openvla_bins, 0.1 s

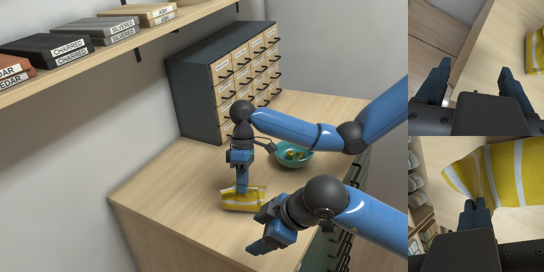R 113 154 948, 2 98 19, 36 -18 92, 4. L 121 222 732, -41 52 75, 32 -69 65, 70. Camera 1633, -15 -84 -52

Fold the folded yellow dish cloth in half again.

130 124 134 118 128 131 15 128 128 128 128 128 128 189
